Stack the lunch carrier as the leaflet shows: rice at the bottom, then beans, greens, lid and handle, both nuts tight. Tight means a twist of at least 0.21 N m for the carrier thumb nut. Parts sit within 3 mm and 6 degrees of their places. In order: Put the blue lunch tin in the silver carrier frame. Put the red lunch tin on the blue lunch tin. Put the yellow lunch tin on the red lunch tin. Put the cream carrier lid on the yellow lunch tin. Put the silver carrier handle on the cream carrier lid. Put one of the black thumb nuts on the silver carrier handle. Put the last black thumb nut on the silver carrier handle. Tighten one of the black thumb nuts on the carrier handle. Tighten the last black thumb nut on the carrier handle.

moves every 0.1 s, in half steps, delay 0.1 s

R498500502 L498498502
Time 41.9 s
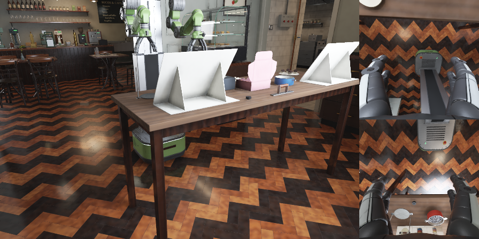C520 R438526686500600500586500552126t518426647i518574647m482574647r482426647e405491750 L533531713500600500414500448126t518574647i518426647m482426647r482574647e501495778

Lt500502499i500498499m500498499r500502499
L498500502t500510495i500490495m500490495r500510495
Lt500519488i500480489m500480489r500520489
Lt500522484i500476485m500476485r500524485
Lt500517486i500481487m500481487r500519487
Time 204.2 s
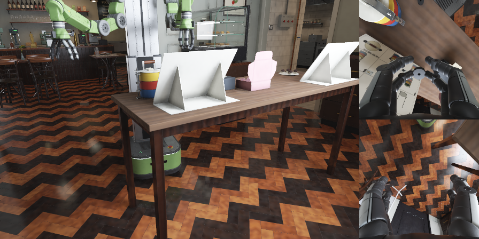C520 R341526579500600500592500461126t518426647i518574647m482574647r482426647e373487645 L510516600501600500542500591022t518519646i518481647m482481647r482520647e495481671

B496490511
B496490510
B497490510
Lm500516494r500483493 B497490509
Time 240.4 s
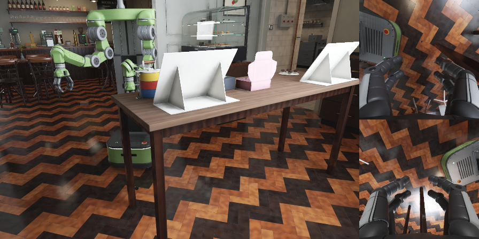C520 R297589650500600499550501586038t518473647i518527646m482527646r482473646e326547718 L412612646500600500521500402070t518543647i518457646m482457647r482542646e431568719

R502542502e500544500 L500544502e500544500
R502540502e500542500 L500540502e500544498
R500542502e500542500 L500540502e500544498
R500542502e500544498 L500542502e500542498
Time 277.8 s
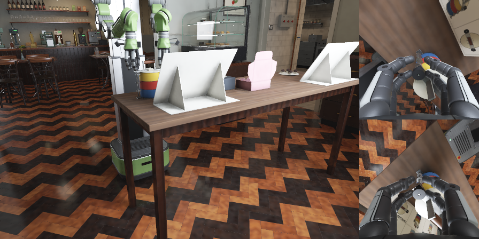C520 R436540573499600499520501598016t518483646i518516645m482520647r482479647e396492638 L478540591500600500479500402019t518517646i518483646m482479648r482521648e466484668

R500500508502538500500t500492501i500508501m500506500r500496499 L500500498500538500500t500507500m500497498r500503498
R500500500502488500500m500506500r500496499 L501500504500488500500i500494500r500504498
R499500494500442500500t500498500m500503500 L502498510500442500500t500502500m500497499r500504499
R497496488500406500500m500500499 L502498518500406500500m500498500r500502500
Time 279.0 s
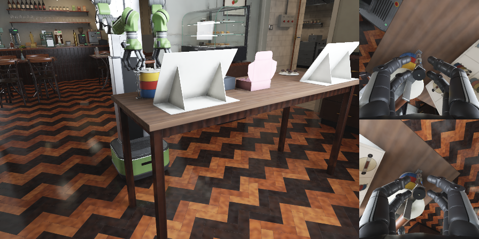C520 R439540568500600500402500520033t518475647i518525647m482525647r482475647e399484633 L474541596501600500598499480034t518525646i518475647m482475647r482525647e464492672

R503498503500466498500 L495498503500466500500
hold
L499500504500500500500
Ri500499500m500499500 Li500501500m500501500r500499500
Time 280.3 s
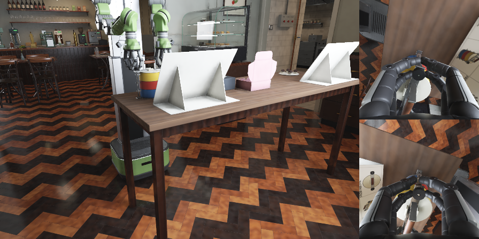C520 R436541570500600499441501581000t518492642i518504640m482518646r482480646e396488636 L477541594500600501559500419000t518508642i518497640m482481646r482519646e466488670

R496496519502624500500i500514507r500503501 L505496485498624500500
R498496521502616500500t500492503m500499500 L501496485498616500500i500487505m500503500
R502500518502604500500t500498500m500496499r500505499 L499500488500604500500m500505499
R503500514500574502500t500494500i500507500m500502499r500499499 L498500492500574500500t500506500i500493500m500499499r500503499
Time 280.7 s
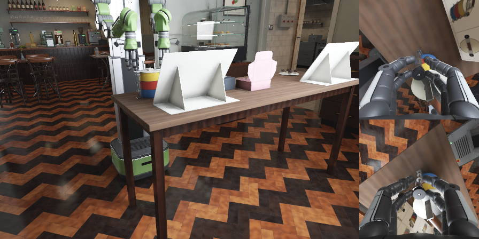C520 R436540573500600499511501599017t518483647i518516646m482521647r482479648e396491638 L478540591500600500488500401017t518517647i518484646m482479648r482520647e466485668

R502500508500538502500t500493500i500508500m500505499r500497499 L497498497498538500500t500507500i500492500m500497499r500505499
R498498500500488500500m500505499r500496499 L499498504498488500500m500496499r500506499
R497498495500442500500m500503500r500496499 L503498512500442500500m500497499r500503500
R497498488500406500500r500498500 L502498518500406500500i500499500
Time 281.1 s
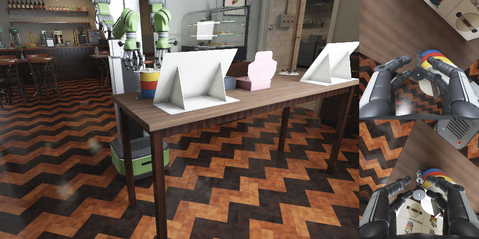C520 R436540574500600500535501594032t518476647i518524647m482525646r482476647e396492638 L478541590500600500465500406033t518524647i518475647m482476647r482525646e466484667

R499498486500386500500 L500500520500386498500
R503496485500378500500 L496500521500378498500
R507498486500376500500 L492498520500376500500
R512498487500376500500 L488498519500376500500
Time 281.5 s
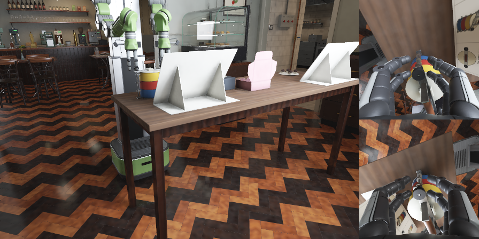C520 R436540571500600500467500594033t518475647i518525647m482525647r482475647e396489636 L478540593501600500533500405034t518525647i518475647m482475646r482526647e466488670

R514498489500376498500 L487500515500376500500
R515498493500384498500 L484500512500384500500
R514498499498398498500i500499500 L485500507500398502500t500499500r500499500
R511498502498426500500t500505500i500495500m500495500r500505500 L489498504500428502500t500494500i500505500m500504501r500495500
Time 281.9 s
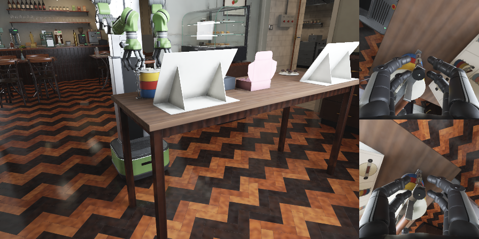C520 R438541568500600500407500537033t518475647i518525647m482526647r482475647e398484634 L475541596501600500593499463034t518525647i518475647m482475646r482526647e465492672

R505498503500462500500 L495498503500462500500
R497498503500512500500t500505500i500495500m500495500r500505500 L502498502500510500500t500495500i500505500m500504500r500495500
R489498504500560498500t500501499i500498499 L508498500500558500500i500501500r500499500
R485498507500594500500t500507497i500489496m500488496r500512496 L514498499500594500500t500494498i500508498m500509498r500492498
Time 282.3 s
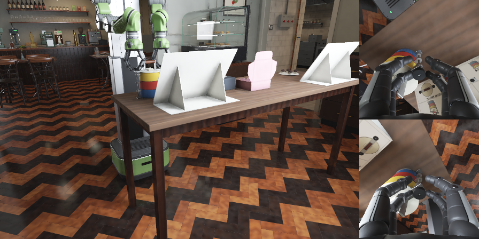C520 R439540568500600500401500514023t518481646i518520647m482521647r482479647e398484634 L474541596500600500599500486022t518518647i518480647m482478647r482521647e464493672

R484500510500612500500t500513494i500480491m500479491r500521491 L516498497500614500500t500490496i500514495m500515495r500485495
R485498514500622500500t500517493i500475488m500472487r500529487 L515498493500622500500t500501500i500501500m500503500r500497500
R487498517500624500500i500483492m500474488r500527487 L512498489500624500500m500503500
R490498519500624502500t500504499i500494498m500478490r500524490 L509498486500624500500r500497500
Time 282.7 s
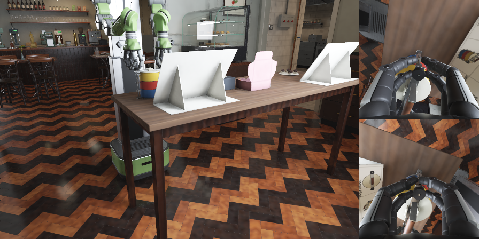C520 R436541570501600500441501581000t518492641i518503639m482518646r482481646e396489636 L477541594500600500559500419011t518514645i518487645m482479647r482520647e466489670

R494498520500624502500t500490505i500515507m500499501r500502501 L505498485498624500500m500505499
R498498519500616500500 L501498485498616500500r500496499
R500498518500604500500m500499501 L499498488498604500500t500502500i500498500
R501500514502574500500t500491501i500511502m500504500r500497500 L498500492500574498500t500507500i500493500m500500499r500503499
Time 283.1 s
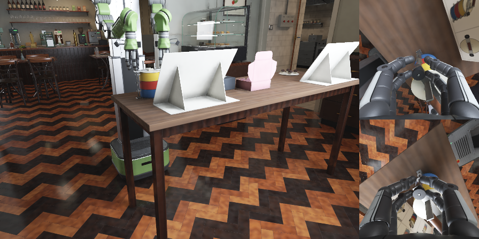C520 R436540573500600499511501599011t518485646i518513645m482520647r482480647e396492638 L478541591500600500488500401019t518517646i518483646m482479647r482520647e466485668

R502500508502538500500t500492500i500509501m500506500r500495499 L499498496500538498500t500507500m500498499r500504499
R501500504500512500500t500494500 Lm500497499r500504499
Rm500502499 L500498502498502500500
Rr500499500 Lm500498499r500502500
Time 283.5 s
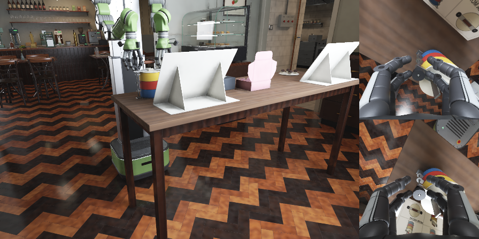C520 R436541574500600500545500589032t518476646i518524647m482525647r482476647e396494638 L478541590501600500455501411032t518524646i518476646m482477647r482523646e466483666

Lm500499500
hold
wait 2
L499498504
hold
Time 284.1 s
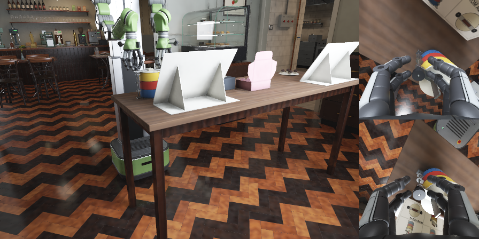C520 R436541574500600500544500590034t518475646i518525647m482525646r482474647e396494639 L478541590500600500455500411033t518525646i518476646m482475646r482525646e466484667

hold
R500496502500494500500 L499498504500494500500
R499496496500462500500 L500498510500462500500
R498496490500426500500 L501500516500426500500
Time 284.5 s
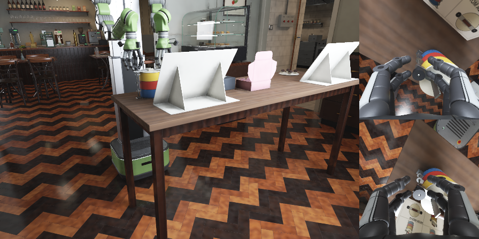C520 R436540574500600500541500591034t518475646i518525647m482525646r482474647e396494638 L477540590500600500459500409033t518525646i518476646m482475646r482525646e466484667

R497498488500398500500 L502500520500398500500
R501498485500384500500 L500498520500384500500
R505498485500376500500 L496496519500378500500
R509498486498376500500 L490500521500376500500
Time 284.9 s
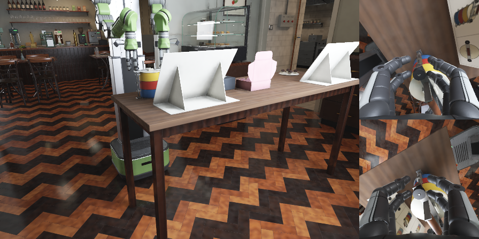C520 R436541571500600500480500598034t518475646i518525647m482525646r482474647e396491636 L478540593500600500520500402033t518525646i518476646m482475646r482525646e466488669

R512498489498376498500 L487500517500376500500
R515498493500378498500 L485498514500378500500
R513498495500388500500 L486498509500388500500
R514496499498406500500t500503500i500496500m500498500r500503500 L485500507500406500500t500498500i500502500m500502500r500498500
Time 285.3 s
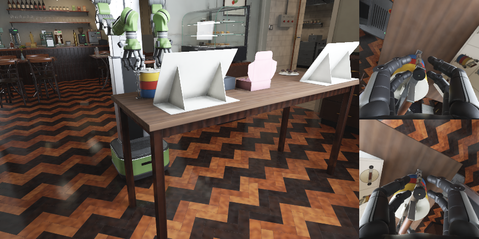C520 R438541568500600500408500538034t518475646i518525647m482525646r482474647e398485633 L475540596500600500592500461033t518525646i518476646m482475646r482525646e464493672

R508498500498442500500t500505500i500494500m500496500r500505500 L491500504500442502500t500495500i500504500m500504500r500496500
R503498503500482498500r500505500 L497498503500480502500m500504500
R495498503500532498500t500504500i500496500m500496500r500505500 L507498503500530500500t500495500i500504500m500504500r500496500
R487498505500574500500m500496500 L510498500500574500500t500499500i500501500m500501500r500499500
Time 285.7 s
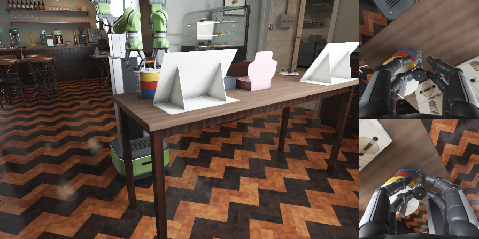C520 R440540568501600500400501507024t518480646i518520647m482522646r482479647e399484634 L474541597500600500600500493025t518520646i518479646m482479646r482522646e464494672

R484498510500602500500t500505498i500491497m500492498r500508497 L514498497500604500500t500494498i500509497m500509497r500491497
R484500512500616500500t500511496i500482493m500483494r500517493 L515498495500618500500t500487494i500520492m500521492r500479492
R487500515500624500500t500513494i500480490m500479491r500522490 L514498491500624500500t500481491i500527487m500529486r500470486
R488498519500626500500t500507497i500489495m500482493r500519492 L510498488500624500500t500488494i500518491m500526488r500473488
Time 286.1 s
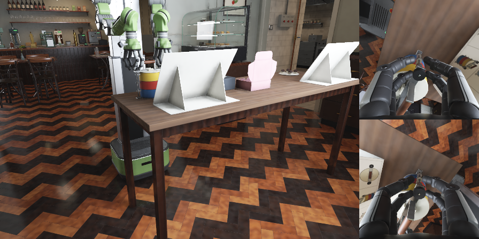C520 R437540569501600499423501564008t518486645i518511644m482520646r482481646e397488635 L476541596500600500577500436009t518513644i518488643m482481646r482520646e465491671

R492498520500624500500t500491504i500514506m500498501r500501501 L507496486498624500500t500510505i500486507m500501501r500498501
R496498521500622500500i500515506m500498501 L503496485498622500500r500498501
R500498520502612502500m500497501 L499498486498612500500t500509504m500501501r500497501
R501500516502594502500t500495501i500508502m500498500r500501500 L496500489500594500500t500507502i500492502m500499501r500498500
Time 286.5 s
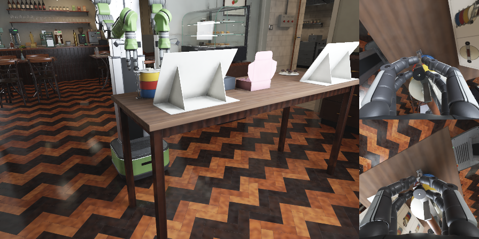C520 R436540572500600499500501600012t518484646i518513645m482521647r482480647e396493638 L478541592500600500500500400011t518514645i518488645m482480647r482521647e466487668

R502500510500558500500t500493500i500509500m500504499r500496499 L497500495500560500500t500508500i500491500m500495500r500503499
R499500504500520500500i500507500m500505499 L498498500500520500500m500494500r500504499
R498498498500468500500t500496500m500505499r500496499 L502498508498468498500t500504500m500496499
R496498493500426500500m500502500 L503496514498426498500m500499499
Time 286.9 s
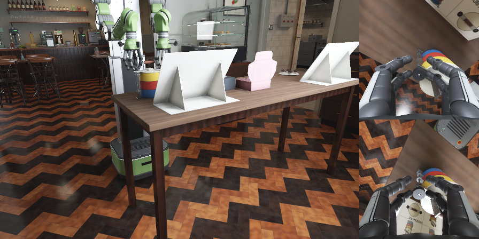C520 R436541574500600500541500591032t518476647i518524646m482524647r482476647e396494638 L477541590500600501459500409032t518524646i518476647m482475647r482524647e466485667

R497498488500396500500r500499500 L502498520500396500500
R501498485500384500500 L499500523500382500500
R506498482500378500500 L494500522500378500500
R509496484500376500500 L490500519500376500500
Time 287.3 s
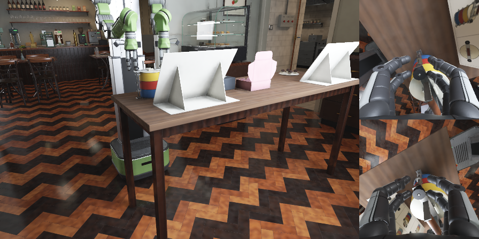C520 R436541571500600500470500595033t518475647i518525646m482525647r482474647e397490636 L478541594500600500531500405034t518525647i518475646m482475646r482525647e466489670

R512498489498376500500 L487498515500376500500
R515498493498378498500 L485498514500378500500
R516498497500388498500 L486498511500390500500
R512496497500406498500t500503500i500498500m500497500r500503500 L487498507500406500500t500497500i500503500m500502500r500497500
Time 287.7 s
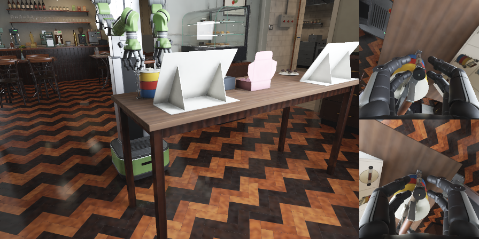C520 R438541568500600500412500548033t518475647i518525646m482525647r482474647e398487634 L475541596500600500588499452034t518525647i518475646m482475646r482525647e465493672

R506498501500442500500t500505500i500495500m500495500r500505500 L491500504500442502500t500495500i500505500m500505500r500495500
R502498502498480500500t500505500m500495500r500505500 L497498503500480502500t500495500r500495500
R495498503498530500500t500504500i500495500m500495500r500505500 L504498501500530500500t500496500i500505500m500505500r500495500
R489498506500574500500t500503499i500495499m500494499r500505499 L510498500500574500500t500497499i500504499m500503499r500495499
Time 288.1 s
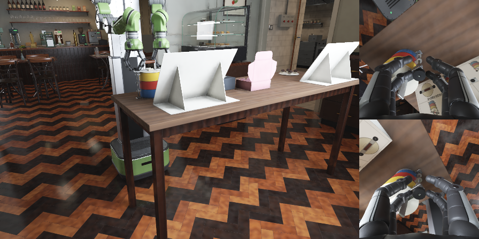C520 R440541568500600500400500507024t518480647i518521646m482521647r482479647e399485633 L474541597500600500600500493025t518520647i518479646m482479646r482522647e464494672

R484498510500604500500t500509496i500486495m500484494r500515495 L514498497500604500500t500491496i500513495m500514495r500485494
R484498512500618500500t500515493i500479490m500476489r500523489 L515498495500618500500t500485493i500521490m500523490r500476489
R487498515500624500500t500511496i500485493m500478491r500521491 L514498491500624500500i500518492
R490498519500624500500t500492504i500511505m500499501r500501501 L510496488500624500500t500495498i500508497m500520492r500479491
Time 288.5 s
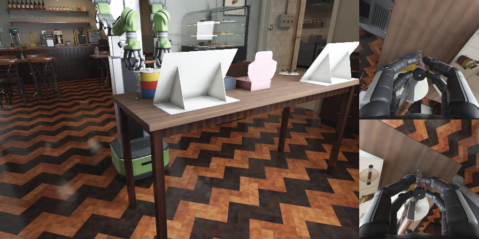C520 R437541569500600500423500564001t518490643i518507642m482519646r482481646e397488635 L476541596500600500577500436003t518511643i518492642m482481646r482520646e465492671

R492496520500624500500r500501501 L505496487498624500500t500510505i500486507m500501501r500498501
R496498521500622500500m500498500 L503496485498622500500
R500500520500612500500m500496499r500503500 L499498486498612500500
R501500516500594500500t500497500i500504500m500498499r500501499 L496498489500594500500t500506501i500492501m500499500r500498499
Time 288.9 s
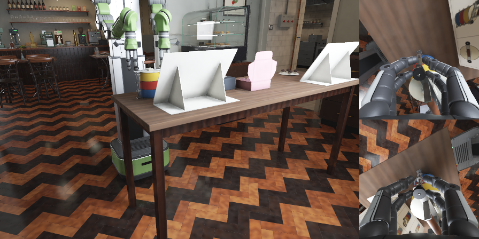C520 R436540573500600499510501600019t518482647i518517646m482521648r482479647e396494638 L478541592500600500490500400016t518516646i518485646m482480647r482521648e466486668

R503500512502558500500t500493500i500507500m500504499r500496499 L497500495500560500500t500508500i500491500m500495500r500503499
R501500506502526500500m500505499r500496499 L498500500498526500500i500493500m500494500r500504499
Rr500496499 L500500502498506500500t500504500
Ri500502500r500498500 L501498504m500499499
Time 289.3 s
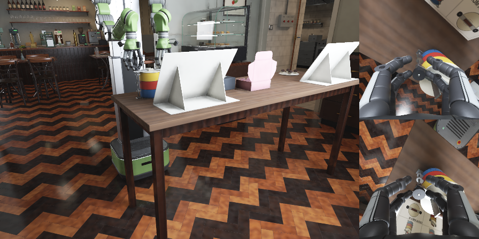C520 R436541574500600500544500590030t518476647i518523647m482523647r482477647e396495638 L477541590500600500456500410031t518524646i518477646m482476647r482523647e466484667

hold
hold
R497498497498462500500 L502498508500462500500
R496496491498422500500 L503498514500422500500
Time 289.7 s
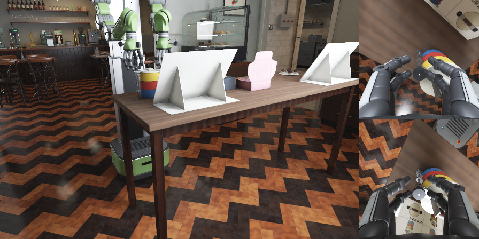C520 R436541574500600500544500590033t518475647i518525647m482525646r482474647e396495638 L477541590500600500455500411034t518525646i518475647m482475646r482525647e466485667

R497496486500394500500 L502498518500394500500
R501498485500384500500 L498498521500384500500
R505498485500378500500 L494498520500378500500
R508498488498376500500 L492498518502376500500
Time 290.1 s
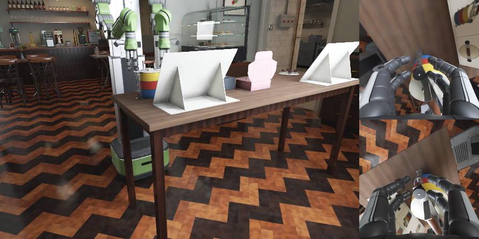C520 R436541571500600500470500595033t518475647i518525647m482525646r482474647e397491636 L478540594500600499530499405034t518525646i518475647m482475646r482525647e466490670

R512498489498374500500 L487500517502376500500
R515498493500378500500 L485498514500378500500
R515496495500390498500 L484500512500388500500
R512498499500406498500t500503500i500497500m500498500r500503500 L487498507500406500500t500498500i500503500m500502500r500497500
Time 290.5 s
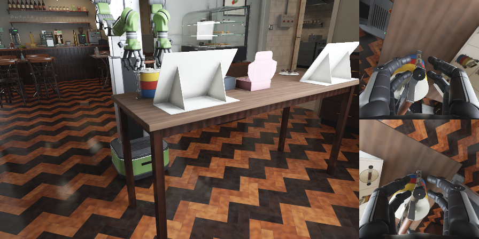C520 R438540568500600500412500547033t518475647i518525647m482525646r482474647e398487634 L476541596500600500588500452034t518525646i518475647m482475646r482525647e465493672

R508498500498442498500t500505500i500495500m500496500r500505500 L491498504500442500500t500496500i500505500m500504500r500495500
R502498502498480500500t500505500i500495500m500496500r500505500 L497498503500480500500t500496500i500505500r500495500
R495498503500532500500t500504500i500495500m500496500r500505500 L504498501500532500500t500496500i500505500m500504500r500495500
R487498505500574500500t500501500i500499500m500499500r500501500 L512498499500574500500t500499500i500501500m500501500r500499500
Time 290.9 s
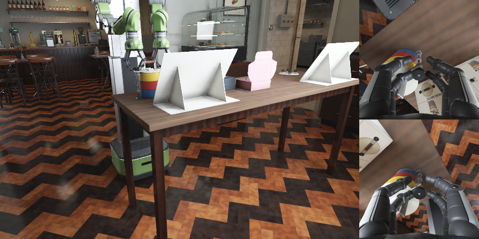C520 R440540568500600500400500507024t518480647i518520647m482522646r482479647e399486633 L474541597500600500600500493025t518521646i518480647m482478646r482521647e464494672

R483500508500604500500t500505498i500492497m500491497r500509497 L516498497500604500500t500494498i500509497m500509497r500490496
R484500512500616500500t500511495i500484493m500483493r500517493 L515498495500616500500t500486495i500520492m500521492r500478491
R485500517500622500500t500514494i500480491m500478491r500522490 L512498491500622500500t500481491i500528486m500530486r500469485
R490498519500624500500t500509496i500487494r500521491 L510498488500624500500t500487494i500519490m500527488r500472487
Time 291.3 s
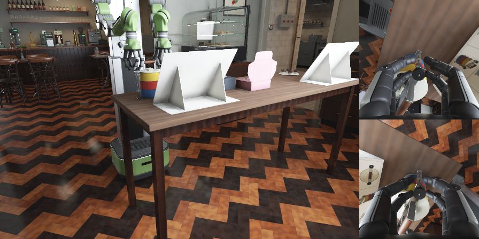C520 R437541569500600500423501564010t518486644i518512644m482520646r482481646e397489635 L476541595500600500577500436009t518514644i518489644m482480646r482519646e465492671

R492498520500624500500t500491504i500513506m500498501r500501501 L507496486500626500500t500510505i500485506m500502501r500499501
R496498521500622500500r500501501 L503496485500624500500t500510505
R500498520502612500500i500512505m500497501r500502501 L499498488498612500500
R502500518502594502500t500494502i500508502m500500501r500501500 L498500490498594500500t500506501i500492502m500501500r500499500
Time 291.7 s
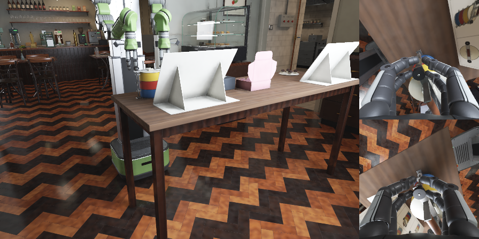C520 R436540573500600499510501600015t518484646i518515646m482521647r482479647e396495638 L478540592500600501489501401015t518516646i518485645m482479647r482521647e466486667

R502500510502558502500t500492500i500509500m500504500r500496499 L499500494498558500500t500508500i500491501m500496500r500504499
R501500504500520500500t500493500i500507500m500505499r500496499 L500500500500520500500m500495500r500504499
R498498498500470500500m500505499r500496499 L502498508500468500500m500495499r500504499
R496498493500428500500m500502500r500498500 L501496514500426500500m500498499r500502500
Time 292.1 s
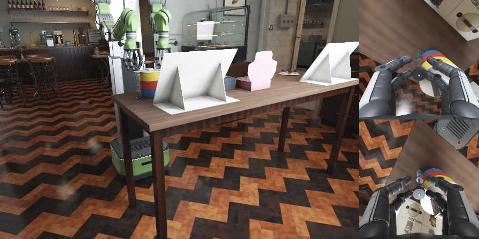C520 R436541574500600500543500590031t518476646i518523646m482523647r482476647e396496638 L478541590500600500457500410031t518524647i518477647m482477647r482524647e466485667

R499498488500396500500 L500498520500396498500
R501498485500382500500r500501500 L498498521500382498500
R505496485500376500500 L494500522500378500500
R507498486498376500500 L492500518500376500500
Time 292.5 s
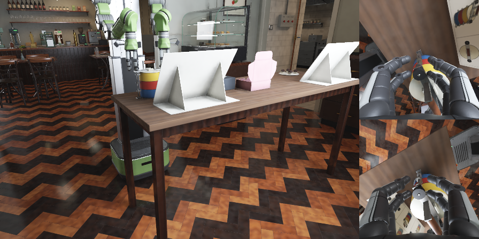C520 R436541571500600500470500595034t518475646i518525647m482525647r482475647e397491635 L478541594501600500531500405034t518525647i518475647m482475646r482526647e466490670

R512498487498376498500 L487500517500376500500
R514498491500378498500 L485498514500378500500
R515496495500388500500 L484498510500388500500
R514498499498406500500t500502500i500497500m500496500r500503500 L487498507500406500500t500497500i500503500m500502500r500497500
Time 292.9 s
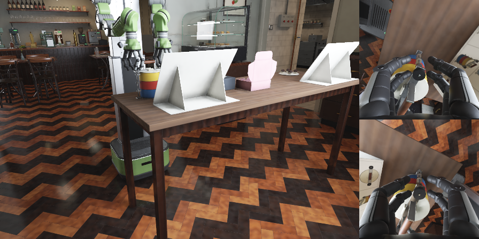C520 R438541568500600500408500538034t518475646i518525647m482525647r482475647e398487633 L475541596500600500592499461034t518525647i518475647m482475646r482526647e464494672

R508498500498442498500t500504500i500495500m500494500r500505500 L491498504500442500500t500495500i500505500m500504500r500495500
R501498504500480498500t500504500m500494500r500505500 L497498503500480502500i500505500m500504500r500495500
R493498506500532500500t500504500i500495500r500505500 L504498501500532502500t500496500i500505500m500504500r500495500
R489498504500574500500t500502499i500496499m500495498r500504499 L512500499500574500500t500499500i500501500m500501500r500499500
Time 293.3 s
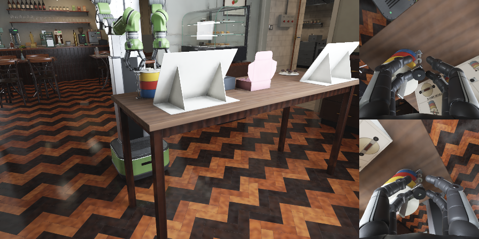C520 R440541568500600500400501507025t518479646i518520646m482521647r482479647e399486634 L474541597500600500600500493025t518520646i518480647m482478646r482521647e464494672

R485498507500604500500t500509496i500485494m500483493r500516494 L516500497500604500500t500494498i500509497m500508498r500490497
R484498512500618500500t500517493i500475489m500472487r500527488 L515498495500618500500t500488495i500518492m500518493r500481492
R487498515500622500500t500517492i500475487m500469484r500530485 L512498491500622500500t500484493i500524489m500525489r500474488
R490498519500624500500t500509496i500487493m500471486r500528486 L510498490498624500500t500491496i500514493m500522491r500477490
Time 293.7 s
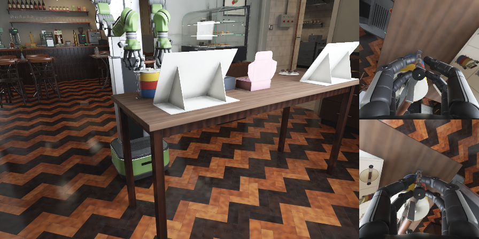C520 R437541569500600499423500564001t518489642i518506641m482519646r482481646e397489635 L476541595500600501577500436009t518514644i518489644m482480646r482520646e465492671

R492496520500624500500t500491505i500516507m500499501r500501501 L507496486498624500500t500509505i500486506m500502501r500499501
R496496521500622500500 L503496485498622500500
R500498520502612500500i500514506 L499496488500612500500m500503501r500498501
R502500518502594500500t500494502i500509502m500499500r500500499 L498498490500594500500t500505501i500492502m500502500r500499500
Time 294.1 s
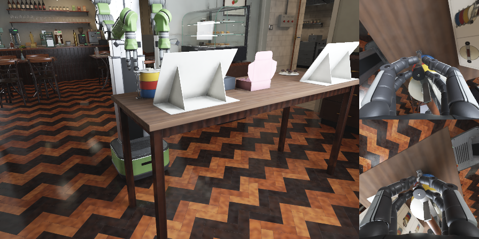C520 R436540573500600499510501600015t518484646i518515646m482521647r482479647e396495638 L478541592500600500490500401015t518516647i518485645m482479647r482521647e466486667

R502500510500558502500t500492500i500509500m500505499r500496499 L499500494498558500500t500508500i500491501m500496500r500503499
R501500506500526502500t500493500i500507500r500496499 L498500498498526500500m500495499r500504498
Rm500505499r500496499 Lm500495499
R499498504m500502500r500498500 Lm500498500r500502500
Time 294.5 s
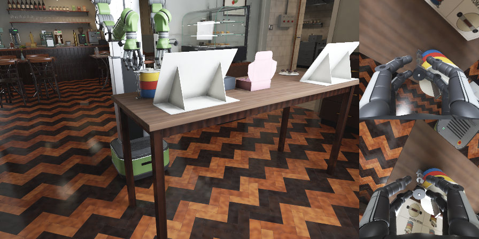C520 R436541574499600500545501589032t518476647i518524646m482524647r482476647e396496638 L477541590500600500455500411032t518524647i518476647m482476647r482524646e466485667

L501498504m500499500
hold
Rr500501500
hold
R500498498500480500500e501488496 L501498506500480500500e501500496
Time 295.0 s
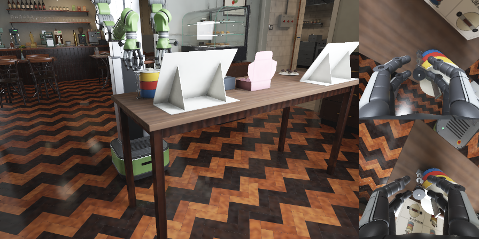C520 R436541574499600500544501590033t518475647i518525646m482526647r482475647e396496638 L478541590500600500456500410034t518525647i518475647m482475647r482525647e466485667

R497498495500444500500 L503498512500444498500
R496498489500410500500 L503498516500410498500
R497500486500388500500 L500500520500390500500
R503496485500380498500 L496498521500380500500
